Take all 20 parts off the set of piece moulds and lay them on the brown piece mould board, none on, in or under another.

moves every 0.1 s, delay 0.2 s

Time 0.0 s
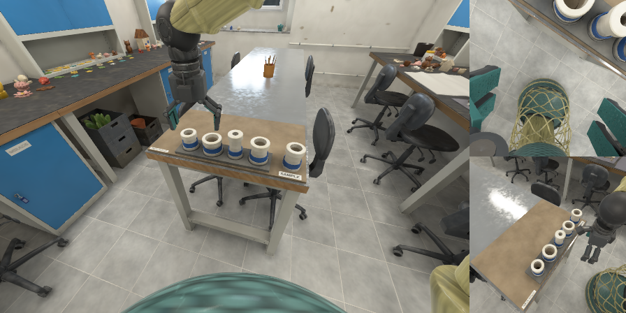C542 R471568357500600499600500499112e568467300

hold
B505500506
B518500520
R499501502 B533501536
R498503505 B543502548
B546502550
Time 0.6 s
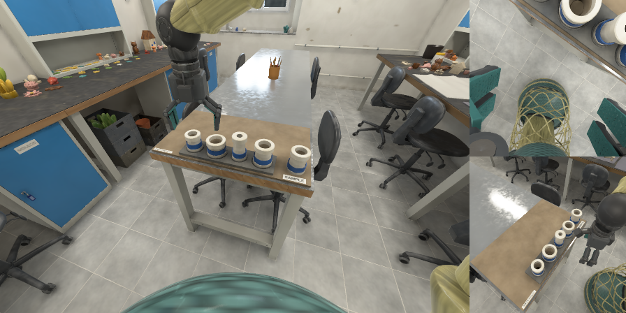C542 R471568357500600500600500499112e570467297

B541502544
B530501532
B514500514
hold
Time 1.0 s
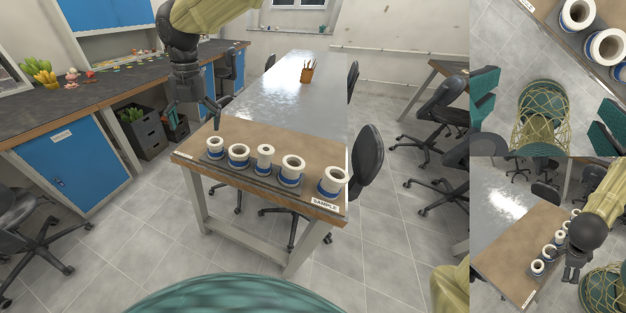C542 R471569357500600499600500499112e569467298

hold
hold
R500502503
hold
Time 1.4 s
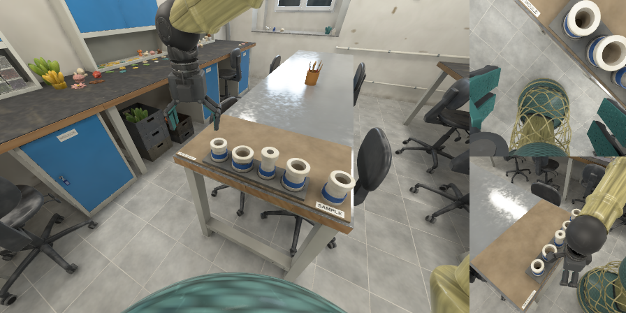C542 R471568357500600500600500499112e568467300

hold
hold
hold
R512501502500504500500
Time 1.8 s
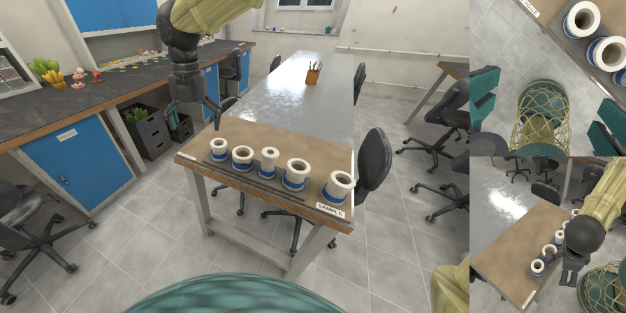C542 R471568357500600500600500499112e568467300

R526502502500508500500
R538503503500509500500e526498490
R546505505500509500500e532500490
R550507506500508500500e534500488
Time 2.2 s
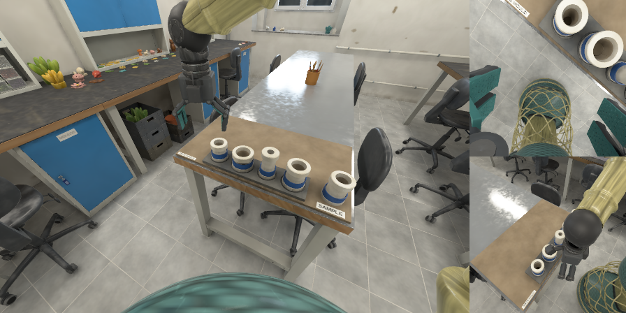C542 R481569359500600500599500489112e575466298

R551508506500508500468e533501487
R550508506500509500500e532502488
R550509506500509499500e530503487
R550510506500509499500e529504487
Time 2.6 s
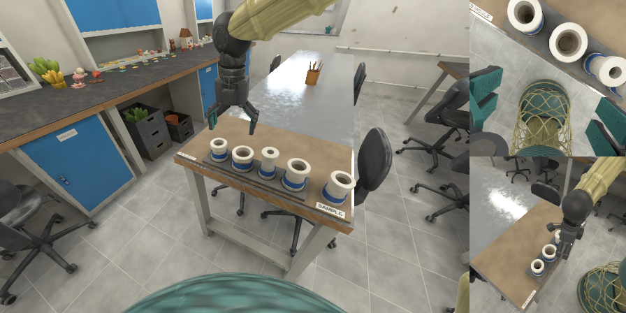C542 R506573362499600500597501475080e590467292

R548512505500509499500e527505488
R544512505500509499500e523504490
R537513504500508499500e518503492
R525512503500508499500e509501495
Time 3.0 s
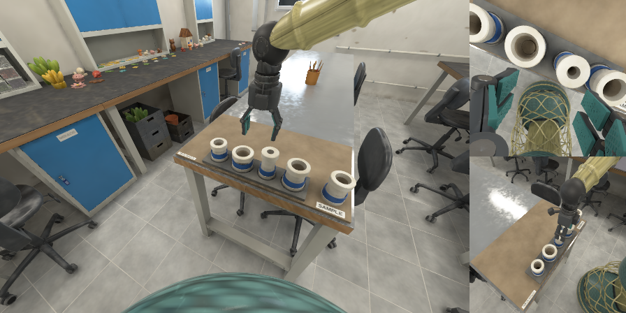C542 R524578364499600499593501463080e603469287

R515511502500508499500
R506506501500506499500
hold
R500500500
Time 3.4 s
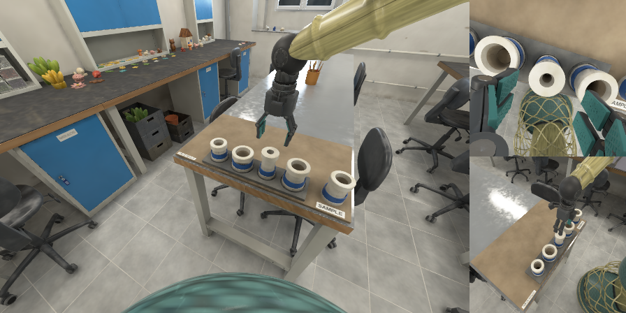C542 R532582365500600499589500453080e605469286

R500500500
R500501500
R499509501
R499519502
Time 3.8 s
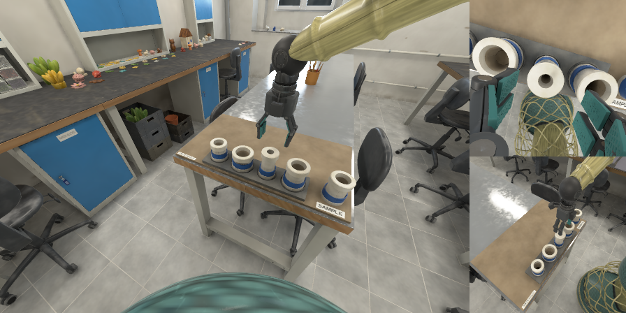C542 R533582365500600499588500453080e605469286

R499528503e496506515
R499531503e496507517
R499527501e495505514
R499520499e496503510
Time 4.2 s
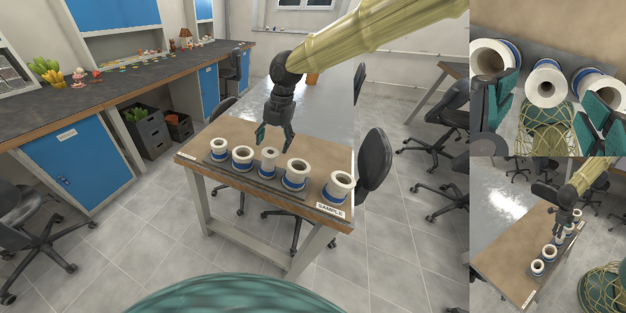C542 R532593366500600499588500453080e603471292

R500513499
R500509500
R500505500
hold
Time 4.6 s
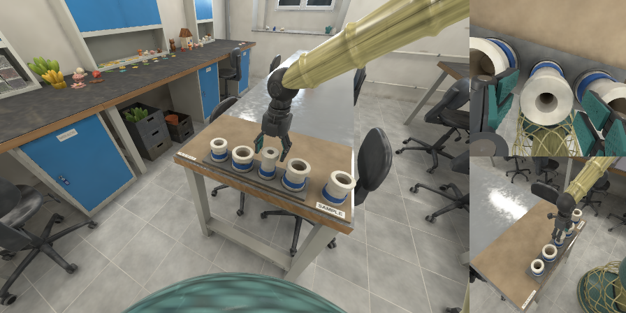C542 R532601366500600499588500453080e601473295

hold
R499499500500500500471
hold
hold
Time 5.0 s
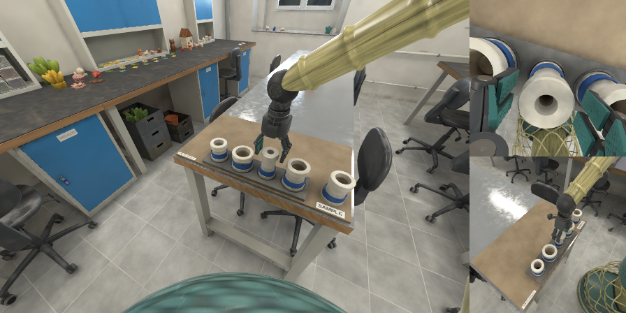C542 R532601366500600499588500453074e601473296

hold
hold
hold
R500493500
R501487503
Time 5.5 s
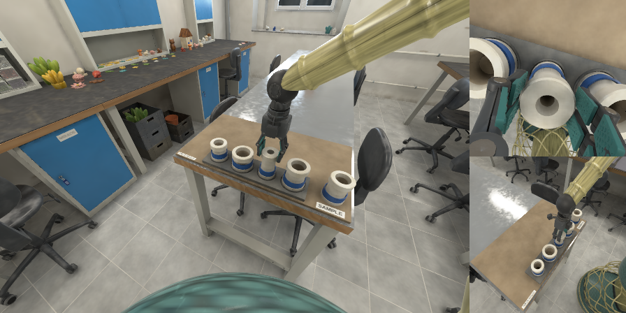C542 R532601366500600499588500453061e601473296

R502487512
R504492524e503507509
R506501537e501513520
R507506546e497517527
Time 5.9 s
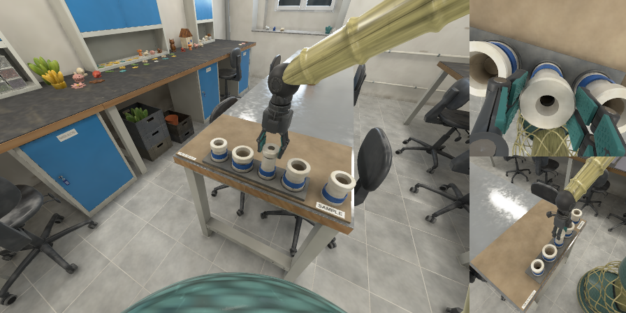C542 R533596371500600499588500453061e602474296

R508510550e495519531
R508512550e494520531
R508514550e493521531
R508516550e492523531
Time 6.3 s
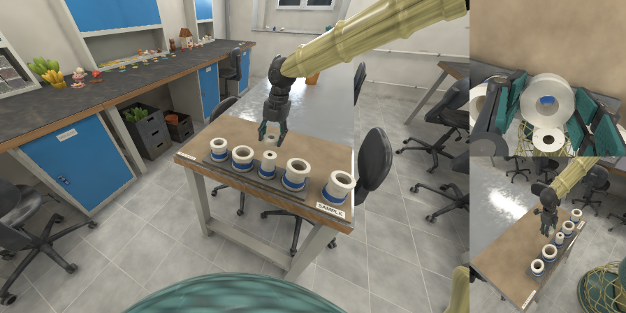C542 R536599389500600498588499453061e600482309

R508517550e491525531
R508517549e490526530
R507518549e490528530
R507519549e489530530
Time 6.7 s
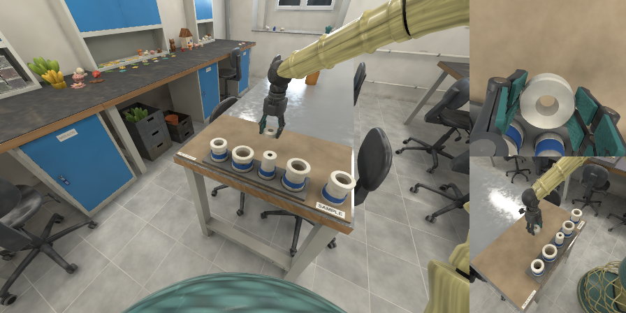C542 R540607414500600498588499453061e597494323

R507520548e488531529
R507521548e488533528
R507522545e486533526
R506522540e487533524
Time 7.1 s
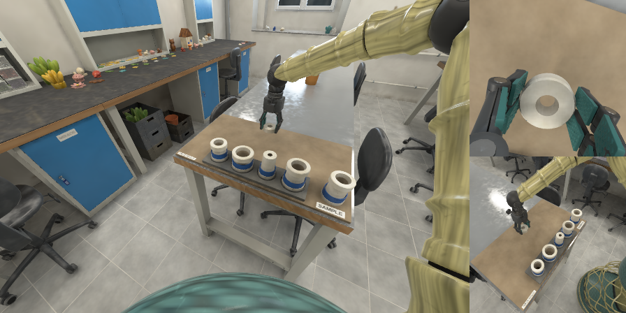C542 R544616435500600498588499453061e592508337

R504519530502500499500e490527518
R503515521
R501512511
R499509503
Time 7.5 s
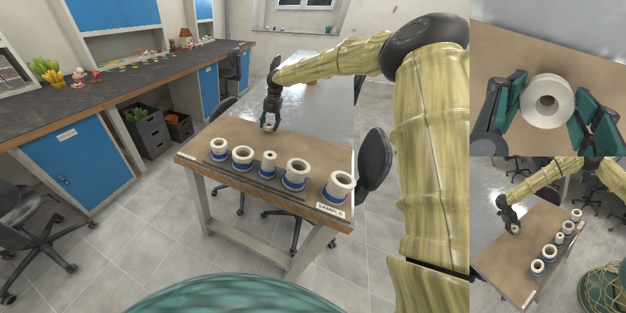C542 R546624448500600499588499453061e587520345

R499505500
hold
hold
hold
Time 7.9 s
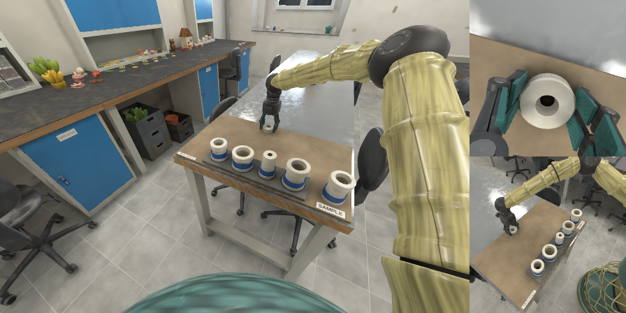C542 R546627450500600500588500453061e586522346

R500499500500500500514
hold
hold
hold
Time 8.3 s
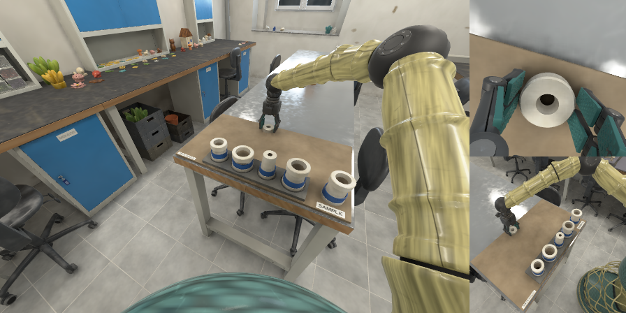C542 R546627450500600500588500453076e586522346

R500494499
R500482499
R500472492
R501468482
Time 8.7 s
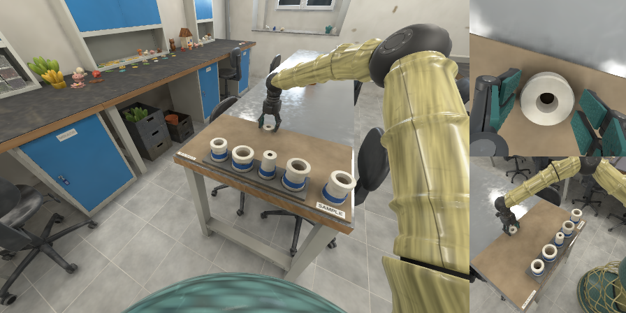C542 R546624450500600500588500453076e586520345

R503470470e518470477
R504473460
R504478453
R504481451e522468467
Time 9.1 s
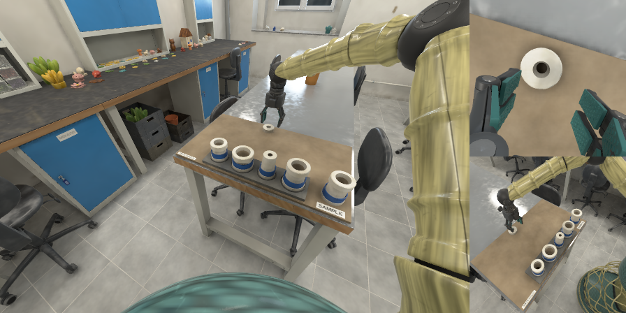C542 R547611438500600501588500453076e593507336

R503484450e523472467
R504487449
R505489448499500501520
R504490448e520479466
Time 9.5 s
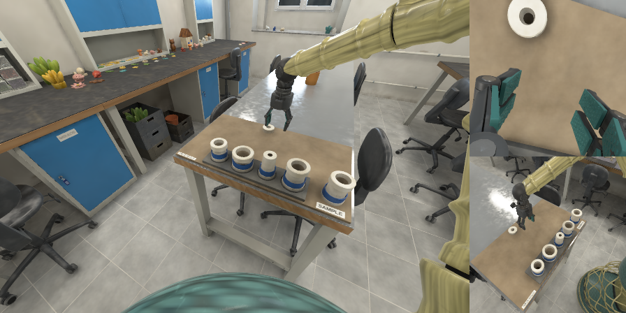C542 R549604416500600501588500453076e602493321

R505491448e519481466
R505493448e517482466
R504493448e516483466
R504494448e516485466
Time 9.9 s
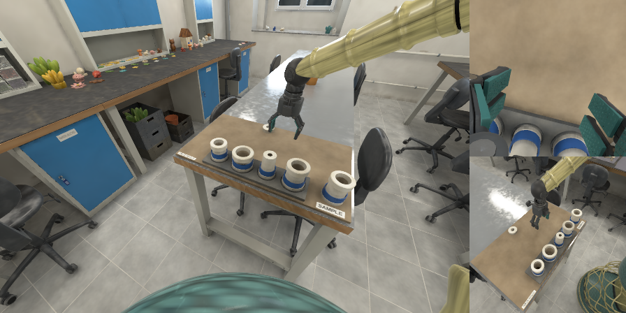C542 R552600391500600501588501453096e610484305

R505495448e515487465
R505497448e515488465
R504498450e514490467
R504498455e512492470
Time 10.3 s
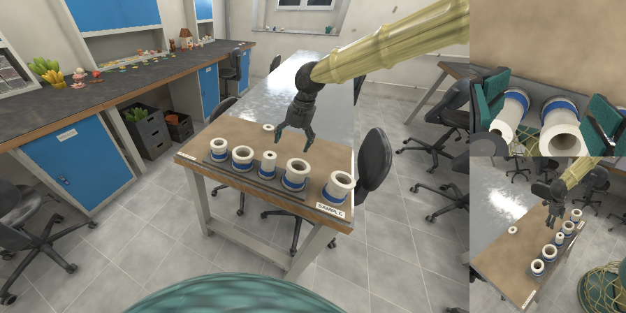C542 R554598368500600501588501453096e617477289

R503500464e509495476
R502502475e506497485
R501503485e503499493
Re501500498
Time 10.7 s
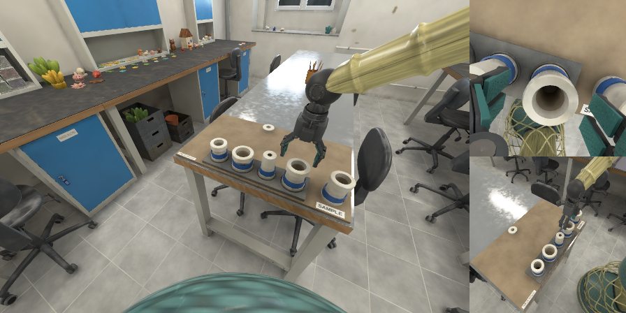C542 R555598355500600501588501453096e621475278

hold
hold
R500510500
R500520501
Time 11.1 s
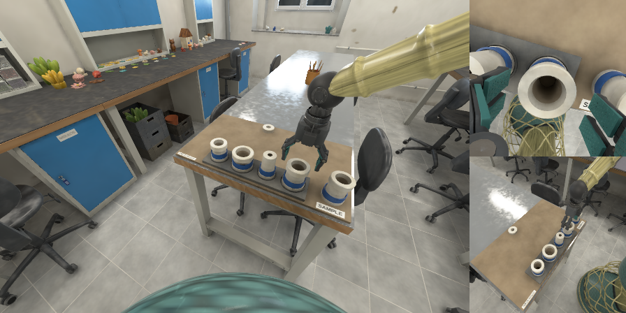C542 R555598354500600500588500453096e622474277

R499520501
R500514501
R500507499
Re502503502
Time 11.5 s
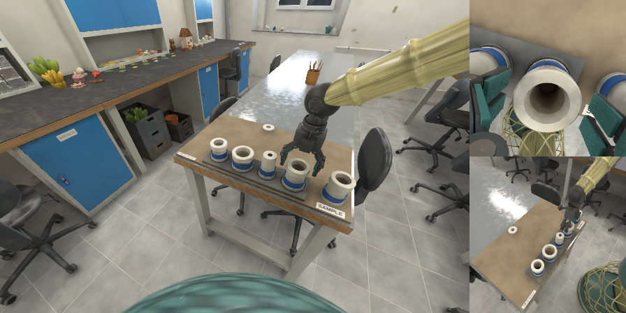C542 R555606354500600500588500453096e620475282

hold
R500499501500500500471
hold
hold
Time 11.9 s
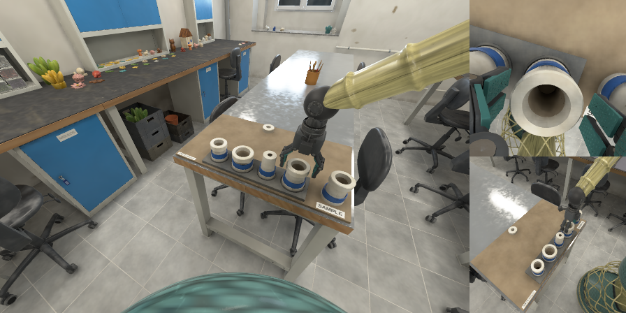C542 R556606354500600500588500453093e620476282

hold
hold
hold
hold
hold
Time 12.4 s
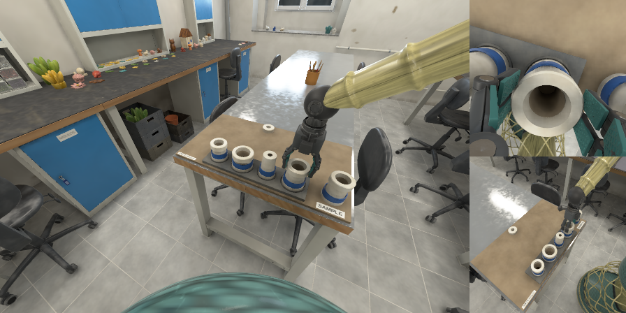C542 R556606354500600500588500453078e620476282

R500493500
R501486502
R506486511
R512492523e507508506
R519500535e508513515
